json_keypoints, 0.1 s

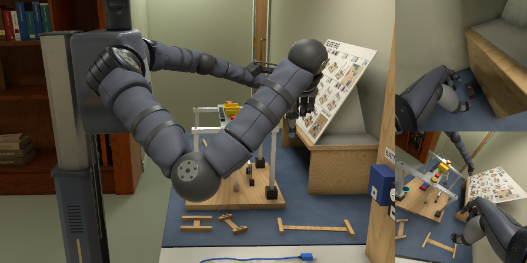R 481 -245 1090, 3 13 -99, 17 98 14, 38, tips 15 10 124, 15 82 125, 6 43 74, -10 40 66, -22 39 60. L 688 414 873, -1 -42 -91, -100 1 0, 36, tips 15 -11 124, 15 -82 125, 6 -43 74, -10 -40 66, -21 -39 60. Base. Camera 251 -1112 1362, 1 95 -30, 100 -2 -2
{"right": {"points": [477.2, -261.2, 1208.5, 475.8, -273.4, 1085.7, 485.5, -217.2, 1093.5], "thumb": [15.4, 10.4, 124.2], "index": [15.0, 82.4, 125.5], "middle": [6.2, 43.4, 73.9], "ring": [-10.1, 40.3, 66.0], "little": [-21.6, 39.4, 59.7]}, "left": {"points": [688.6, 464.4, 982.0, 659.7, 414.0, 873.3, 715.7, 413.4, 873.1], "thumb": [15.1, -11.5, 124.5], "index": [15.2, -81.6, 125.5], "middle": [6.0, -43.4, 74.2], "ring": [-9.8, -40.3, 66.1], "little": [-21.3, -39.1, 59.6]}, "base": [0.0, 0.0, 0.000]}

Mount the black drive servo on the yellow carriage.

{"right": {"points": [476.8, -261.1, 1208.5, 475.3, -273.2, 1085.8, 485.0, -217.1, 1093.5], "thumb": [15.3, 10.4, 124.2], "index": [15.0, 82.6, 125.5], "middle": [6.3, 43.5, 74.0], "ring": [-10.1, 40.3, 66.1], "little": [-21.4, 39.4, 59.8]}, "left": {"points": [690.7, 462.6, 979.7, 662.3, 412.4, 870.8, 718.2, 411.9, 870.8], "thumb": [15.1, -11.7, 124.5], "index": [15.2, -81.4, 125.5], "middle": [6.0, -43.4, 73.6], "ring": [-9.8, -40.3, 65.4], "little": [-21.1, -39.1, 59.6]}, "base": [0.0, -0.1, 0.000]}
